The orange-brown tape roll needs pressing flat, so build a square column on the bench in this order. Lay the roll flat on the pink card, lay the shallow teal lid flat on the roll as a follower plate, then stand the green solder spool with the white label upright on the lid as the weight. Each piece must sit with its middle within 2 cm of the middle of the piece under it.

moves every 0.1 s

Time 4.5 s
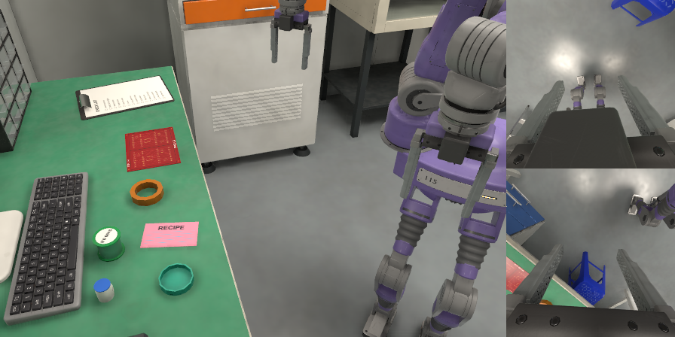C538 R522618523500600500587500450080e620544490 L567609372500600500413500550080e651555431

R500500500500500500464
R493503495499508500500
R483507488498521501500
R473511482497532501500
R467513478495540501500
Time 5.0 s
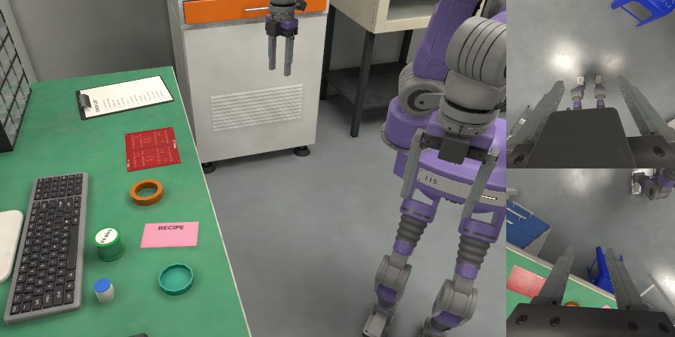C538 R513622517498600497563498422044e615543492 L567609372500600500413500550080e651555431

R465514476495543501500
R464514476495544501500
R464514476494544501500
R464514476493544501500
R464514476493544500500
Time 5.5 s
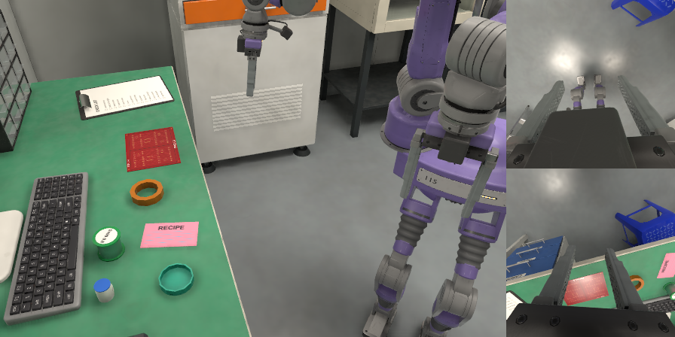C538 R493630504491599490484489402044e599543496 L567609372500600500413500550080e651555431

R464514476493543499500
R464514476492543499500
R464514476491544500500
R464514476491544499500
R464514476491543498500
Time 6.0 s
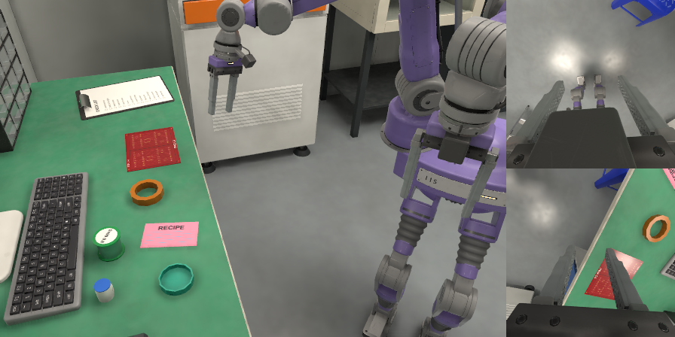C538 R473638491483598485417478449044e583546496 L567609372500600500413500550080e651555432

R464514476490543498500
R464514477489543499500
R464514477489543499500
R464514477488543498500
R464514476488542498500
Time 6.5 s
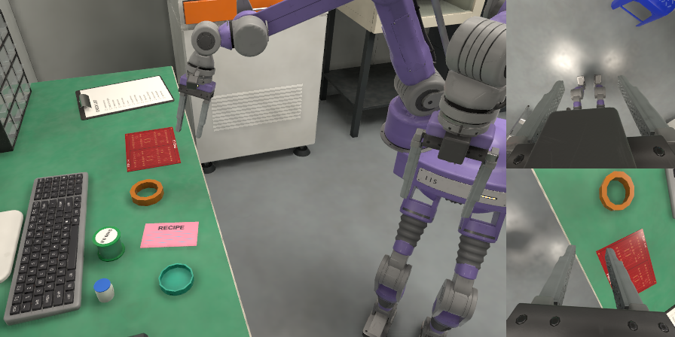C538 R452646478474595483407480531044e568553494 L567609372500600500413500550080e651555432

R463514476487542498500
R462516476487541498500
R461519476487539499500
R463522478488533499500
R467524481491525499500
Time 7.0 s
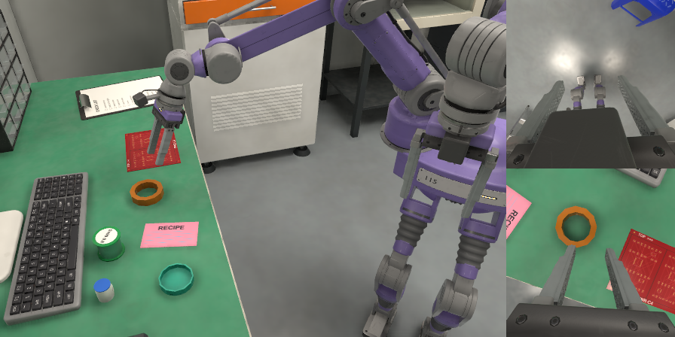C538 R431656465465592483450497587044e552566489 L567609372500600500413500550080e651555432

R474521486495515500500
R484516492498506500500
R493509497
hold
hold
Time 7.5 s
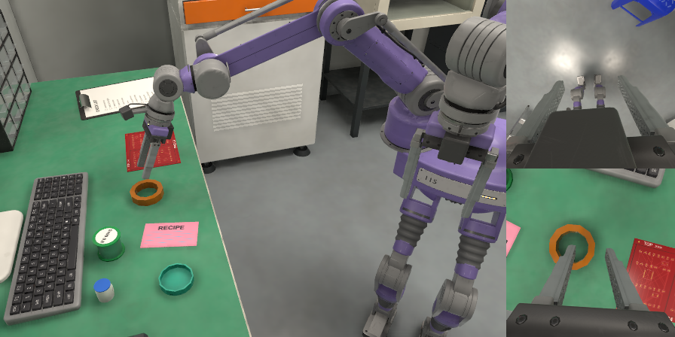C538 R425662462464592483459500591044e545574488 L567609372500600500413500550080e651555431

R499501500
R496511498499500501500
R494521497
R496523498
R498520500500500500482
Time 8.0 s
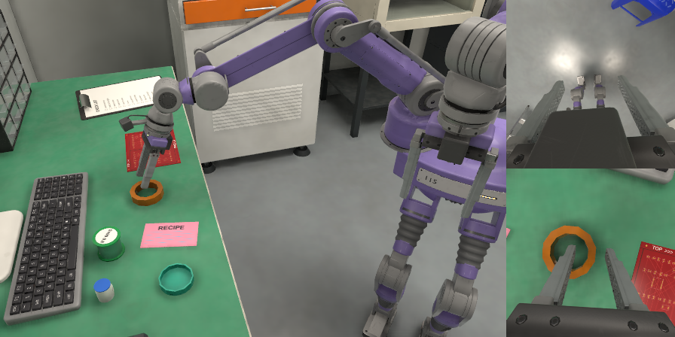C538 R423671461463591483459501591044e542578487 L567609372500600500413500550080e651555431

R500513500
R500508500
hold
hold
R501500500500499500474
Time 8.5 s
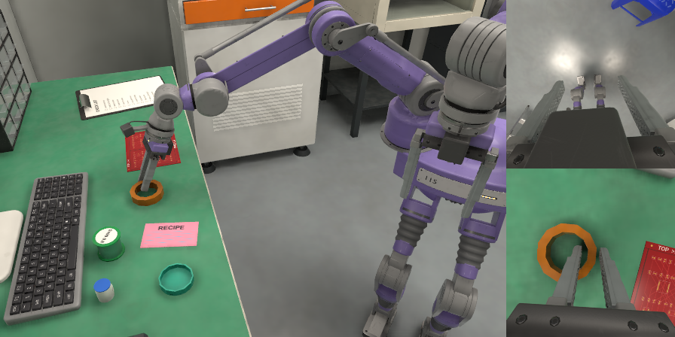C538 R423674461463591482458501591019e541580487 L567609372500600500413500550080e651555431

hold
hold
hold
R500498500
R500487500
R501476499
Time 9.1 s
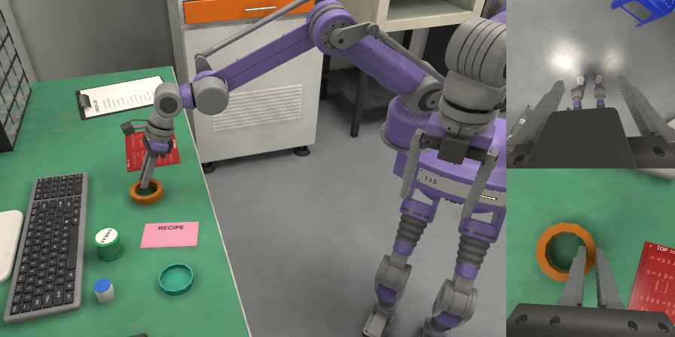C538 R423672461463591482458500591012e542578487 L567609372500600500413500550080e651555431

R503473496
R503475493
R502485495
R501496498
hold
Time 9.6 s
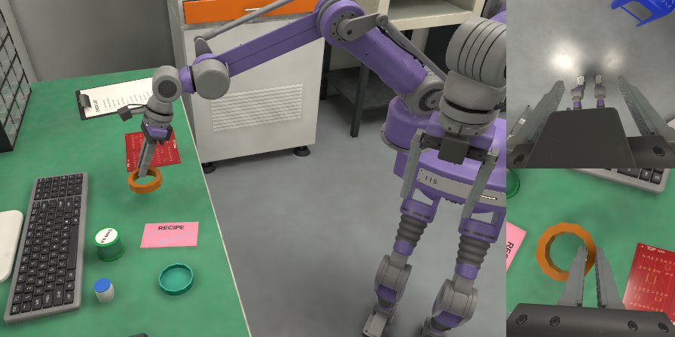C538 R424662459463591482458500591012e545574487 L567609372500600500413500550080e651555431

hold
R506500488500498500500
R513500475500496500500
R518500465501494500500
R521500460500492500500
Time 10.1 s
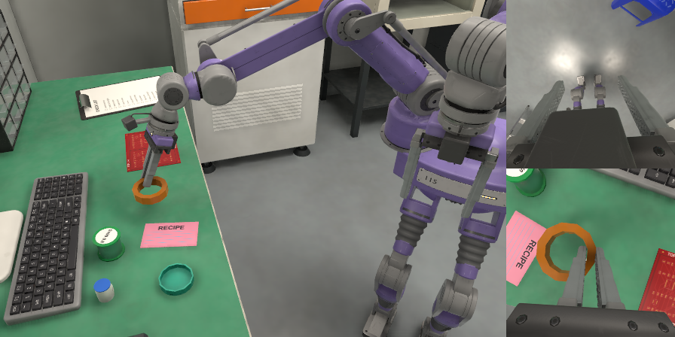C538 R429662450464591481453500588012e548573484 L567609372500600500413500550080e651555431

R522500459500492500500
R521501459500492499500
R520507462500493499500
R517513467500494500500
R511514478
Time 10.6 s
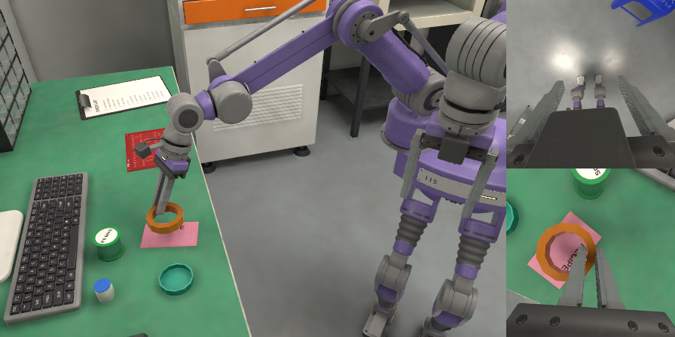C538 R441666427467591476440500580012e551572477 L567609372500600500413500550080e651555431

R506513489
R503508495
hold
hold
hold
R499505502500499500500
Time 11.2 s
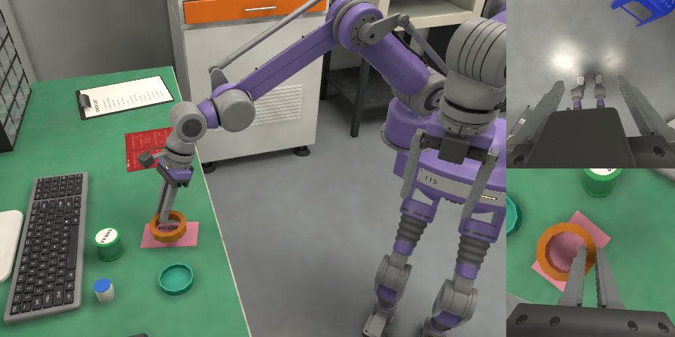C538 R442668425467591476440500580012e551573475 L567609372500600500413500550080e651555431

R499509502
R500508501
R500506500500500500526
hold
R500501500
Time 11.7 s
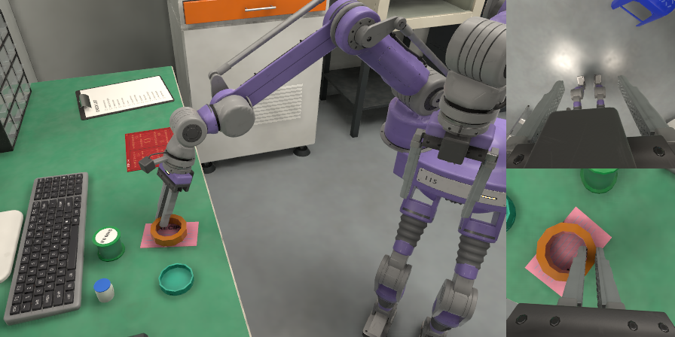C538 R442672425467591476440500580013e550574475 L567609372500600500413500550080e651555431

hold
hold
hold
hold
hold
R500487500
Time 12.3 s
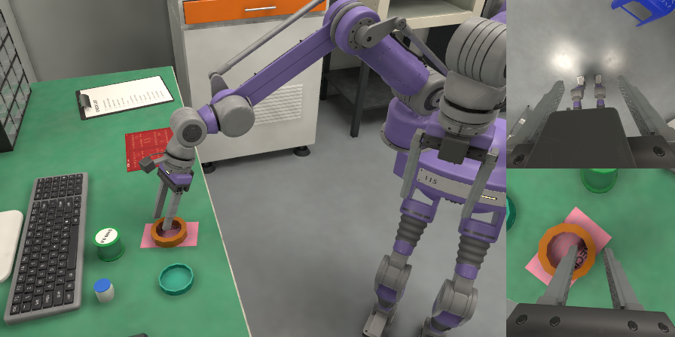C538 R442672425468591476440500580038e550574475 L567609372500600500413500550080e651555431

R501474498500499500540
R507475485500497500540
R513483470499495500540
R515493461500494500539
R516500458500493500500
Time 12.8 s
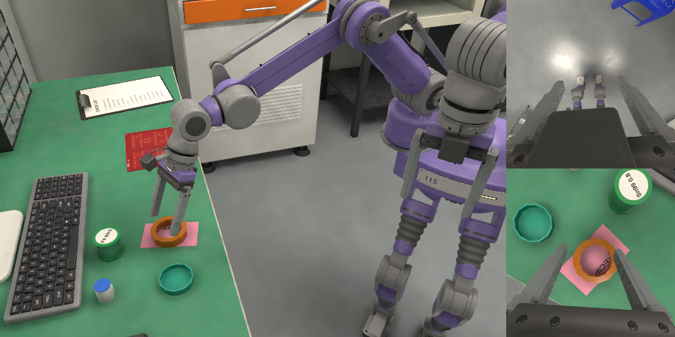C538 R447662412470591473433500574077e554572473 L567609372500600500413500550080e651555431

R518502456500493500500
R518502457499493500500
R517502460499494500500
R515502465500494500500
R510501475500496499500
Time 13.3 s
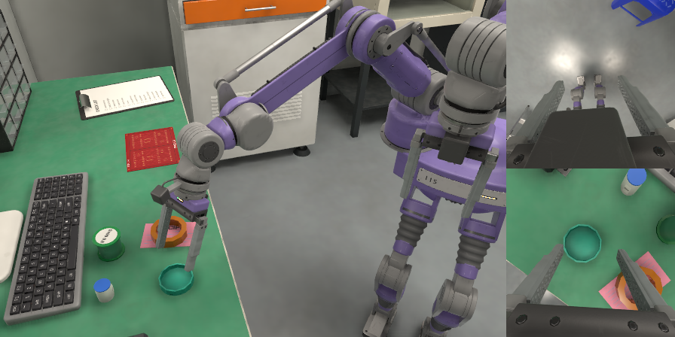C538 R455663392473591470425500566080e555576465 L567609372500600500413500550080e651555431

R506501485500498499500
R503500493
R501500498
hold
hold
R496512497499499501500
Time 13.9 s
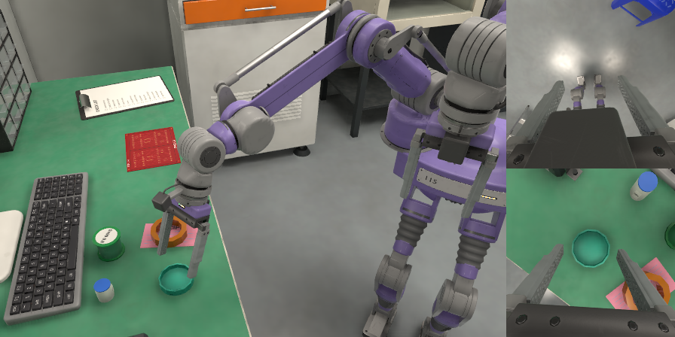C538 R457664387474591469424501565080e555577463 L567609372500600500413500550080e651555431

R494524495
R495523496
R498516499500500500496
R501510500
R501506500
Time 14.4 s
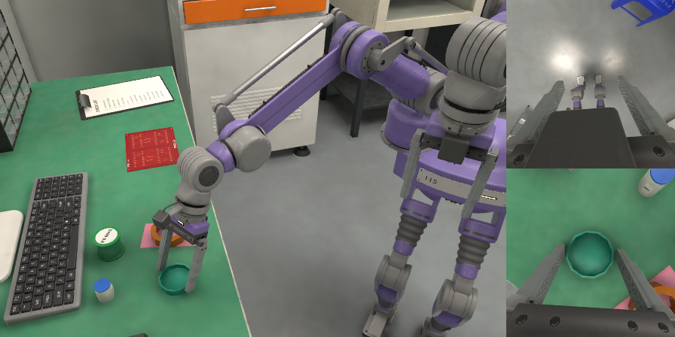C538 R455674386474591468424501564076e552582461 L567609372500600500413500550080e651555431

R500503500
hold
R500500500500500500476
hold
hold
hold
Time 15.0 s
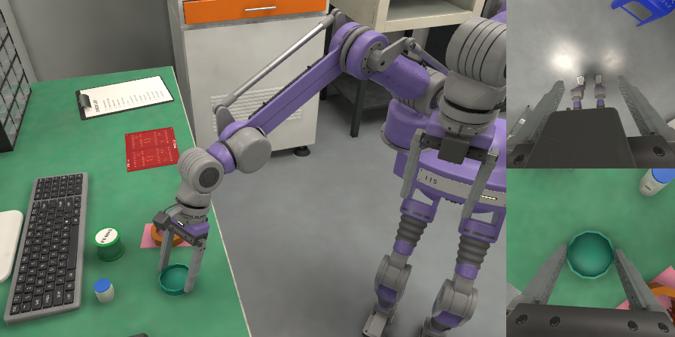C538 R455674386474591468424501564069e552583461 L567609372500600500413500550080e651555431

R500498500
R500487501
R499474502
R499470505
R498473508
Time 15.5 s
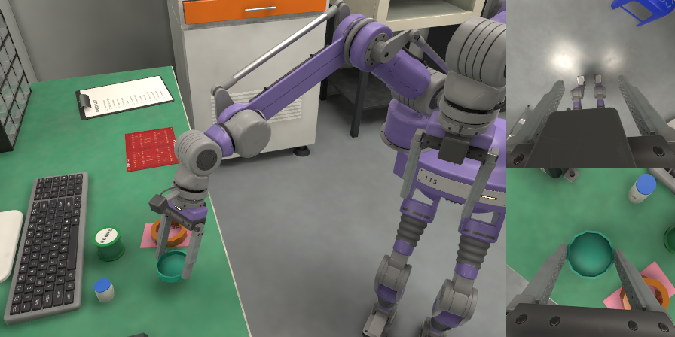C538 R455663388474591468424501565069e554579463 L567609372500600500413500550080e651555431

R498484505
hold
R500500500
hold
R500500503500501500500
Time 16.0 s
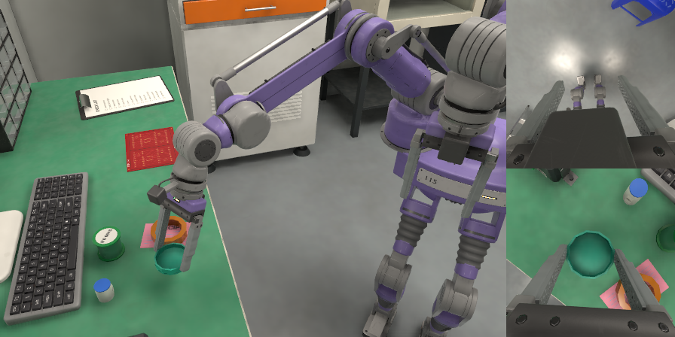C538 R454661389474591468424501565069e554577464 L567609372500600500413500550080e651555431

R496500514500503500500
R492499527501505500500
R490499538501507500500
R489499544500508500500
R488501545500508500500
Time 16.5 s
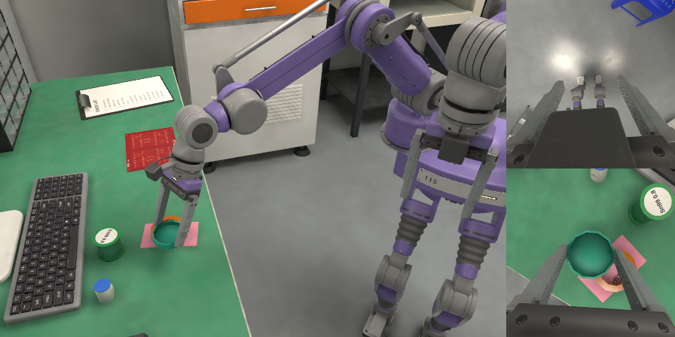C538 R450660404470591471431500572069e555572470 L567609372500600500413500550080e651555431

R489504541501507499500
R492506530
R495507518501502500500
R498505508
hold
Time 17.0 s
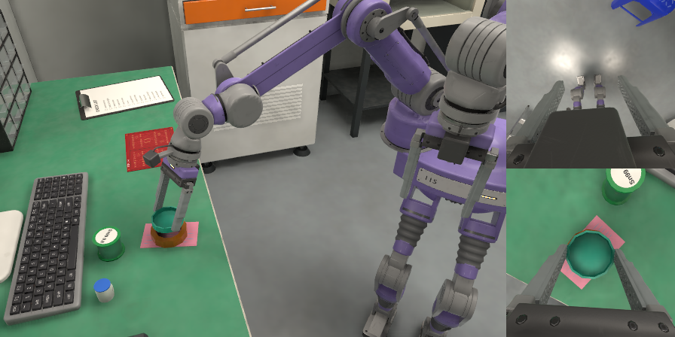C538 R447663419469592475436500577069e555570474 L567609372500600500413500550080e651555431

hold
R499506499499499500500
R499511499
R499509499
R500506499500500500514
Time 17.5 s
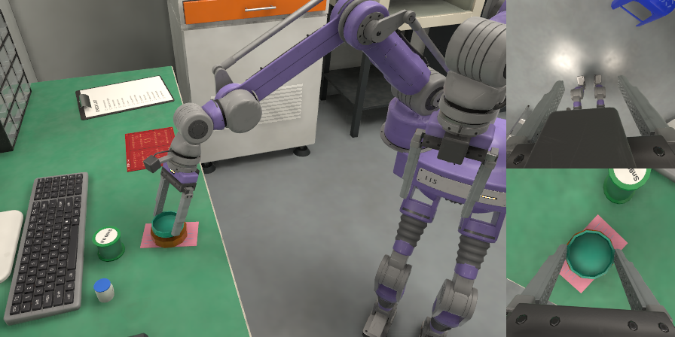C538 R446667418469591474436500576069e553571474 L567609372500600500413500550080e651555431

hold
R500501500
hold
hold
hold
R500485500
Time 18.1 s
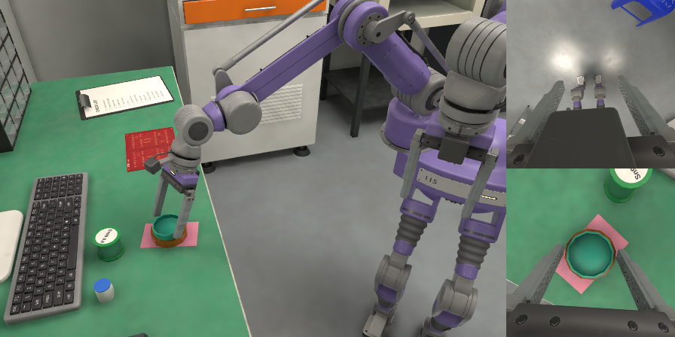C538 R446667418469591474436500576080e553572473 L567609372500600500413500550080e651555431

R498471500
R487468495498502502500
R473473489496504505500
R460486485495505506500
R454497483495506507500
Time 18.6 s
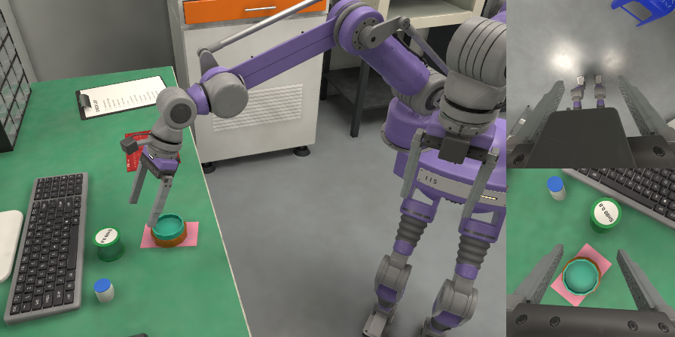C538 R436654414463588471439500580080e551574473 L567609372500600500413500550080e651555432

R454501483494506508500
R459501484495505508500
R470501488496504506500
R481501492498503504500
R491501497499502502500
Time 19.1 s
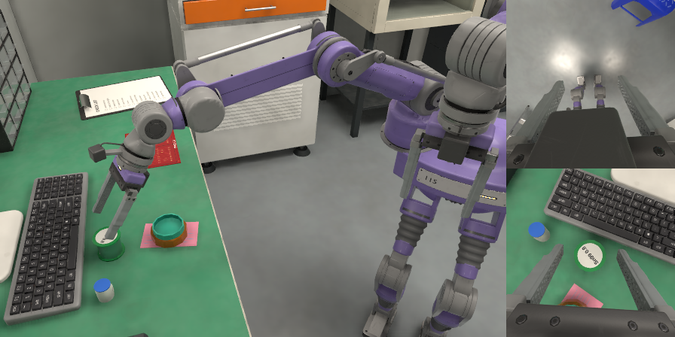C538 R416654407451581469447500585080e541591470 L567609372500600500413500550080e651555431

hold
R500500500
hold
R499502500
R497512498500499500500
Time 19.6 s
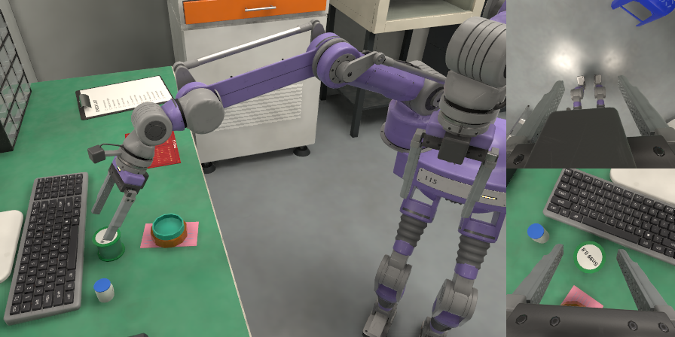C538 R416655407450581469447500585080e541591470 L567609372500600500413500550080e651555431

R494522496
R496526497500499500500
R499524499500499500486
R500516500
R500509500
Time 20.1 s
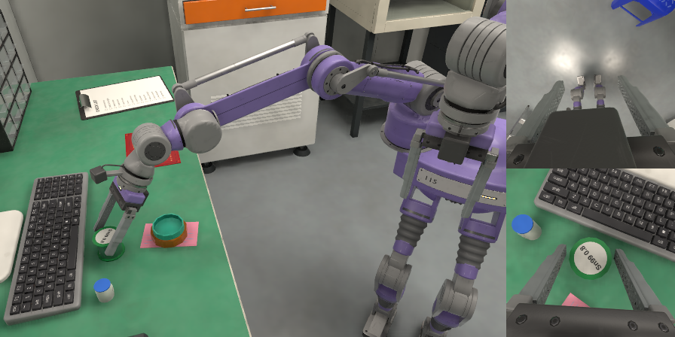C538 R414667406451581468446500584066e538598469 L567609372500600500413500550080e651555431

R500505500
hold
hold
R500500500500500500469
hold
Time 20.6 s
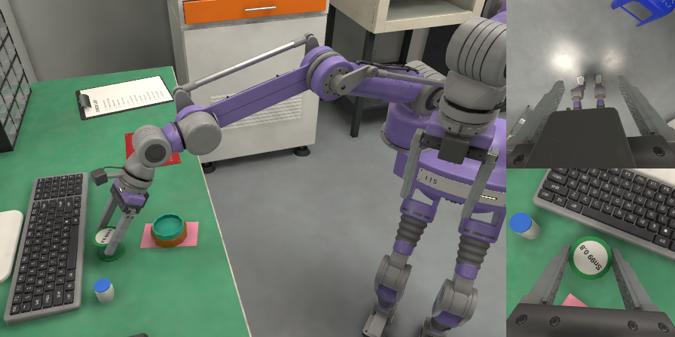C538 R414668406451581468446500584059e538599469 L567609372500600500413500550080e651555431

R500500500
hold
R500491500
R501475500
R504463502500501500500
R508459504500502501500
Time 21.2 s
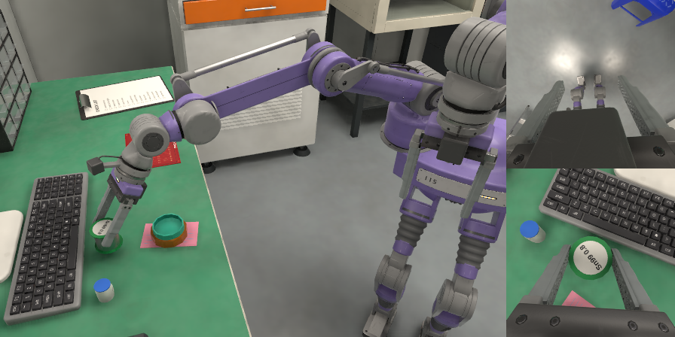C538 R414661406451581468446500584059e539595469 L567609372500600500413500550080e651555431

R507468504500502501500
R504485502
hold
hold
hold
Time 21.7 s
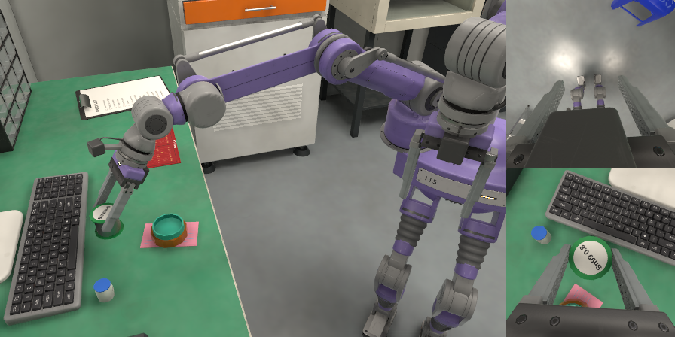C538 R416651407450581469448500585059e542589470 L567609372500600500413500550080e651555431

R514498505499499500500
R528499510499497500500
R540499515500496500500
R545500517501495500500
R544502516500495499500
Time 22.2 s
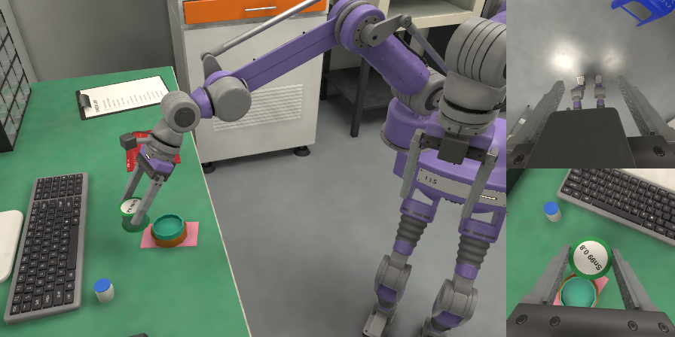C538 R432651413451580466443500582059e554571474 L567609372500600500413500550080e651555431

R539504514500496499500
R527505511
R516506506
R507504502
R502502500
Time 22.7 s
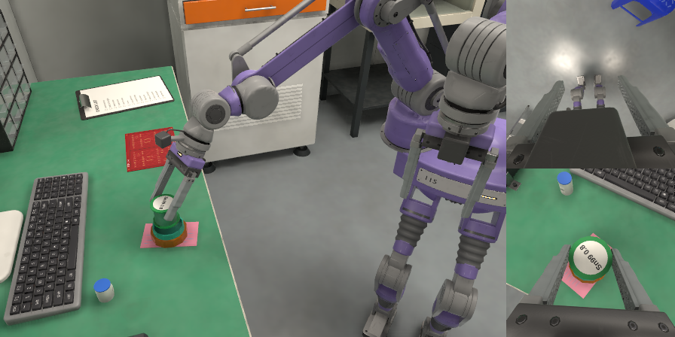C538 R445654417453581464440500580059e561563477 L567609372500600500413500550080e651555431

R500500500
hold
hold
hold
R501501501
R501504501
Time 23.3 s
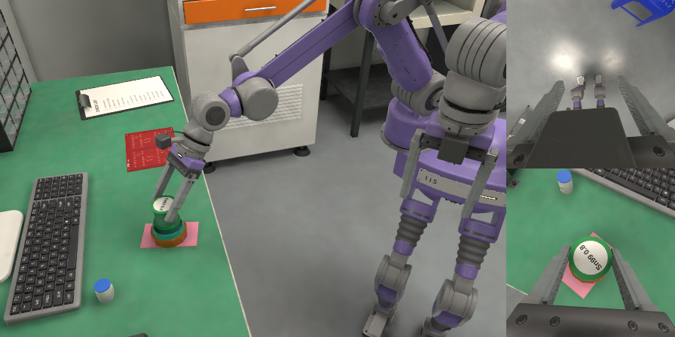C538 R445656417453581464440500580059e561563477 L567609372500600500413500550080e651555431

R501506501
R501507501500499500500
R501507500
R500506500
R500503500
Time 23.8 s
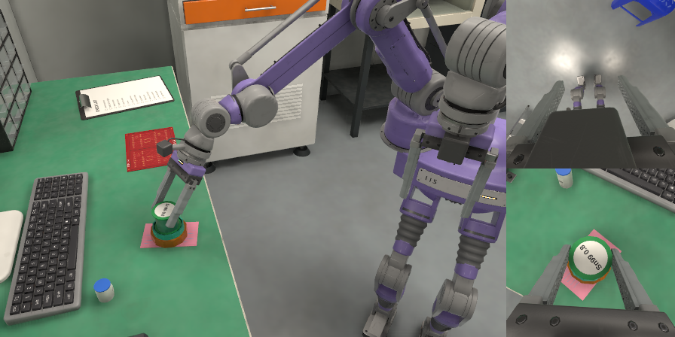C538 R445660417454581464439500579059e559565476 L567609372500600500413500550080e651555431

hold
hold
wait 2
R500500500500500500522
hold
hold
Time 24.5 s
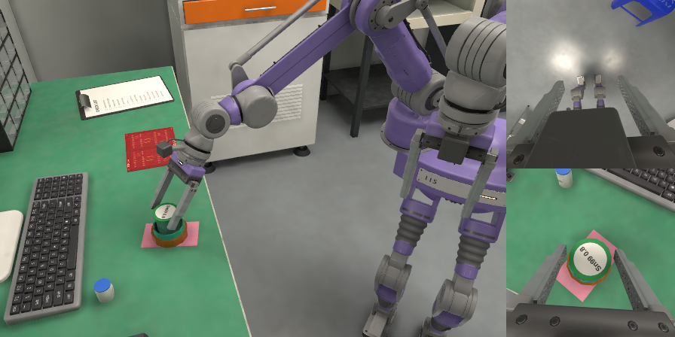C538 R445660417454581464439500579071e559565476 L567609372500600500413500550080e651555431

hold
hold
hold
R501492500
R501478500
R506469505
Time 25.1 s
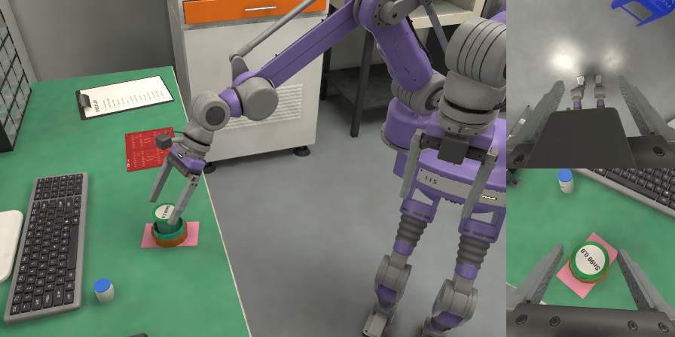C538 R446654418454581464439500579080e561563477 L567609372500600500413500550080e651555431

R516467513
R525471520
R532478525
R535483527
R535484527
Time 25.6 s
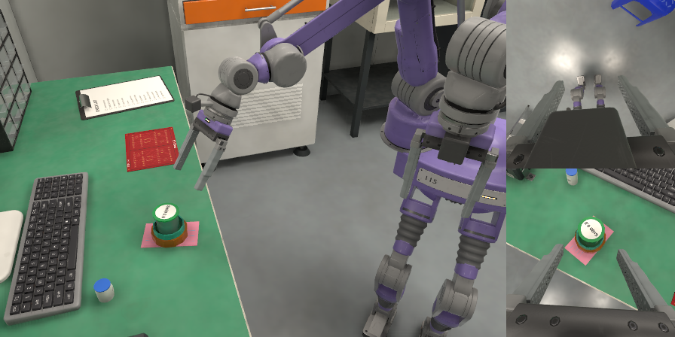C538 R460641429453581464439500580080e578551485 L567609372500600500413500550080e651555431

R530487523
R522491517
R512495510
R504498503
hold
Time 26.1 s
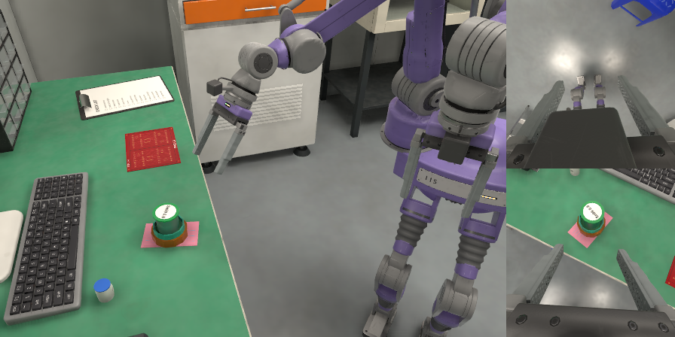C538 R470637436453581464439500579080e589546490 L567609372500600500413500550080e651555431

hold
R500500500
hold
hold
hold
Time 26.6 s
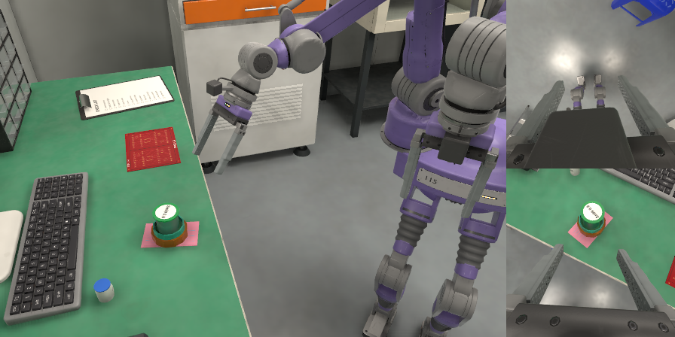C538 R470637436454581464439500579080e589546490 L567609372500600500413500550080e651555431

hold
hold
hold
hold
hold
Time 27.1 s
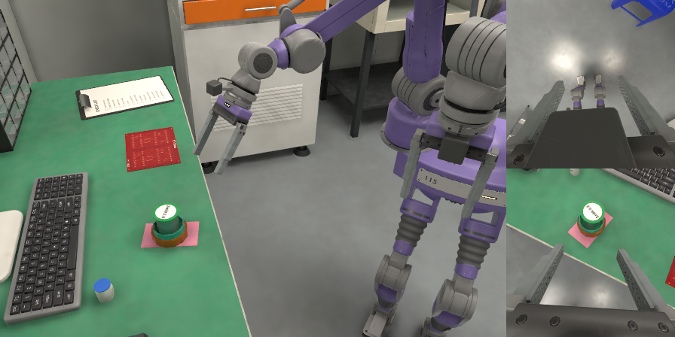C538 R470637436454581464439500579080e589546490 L567609372500600500413500550080e651555431

done
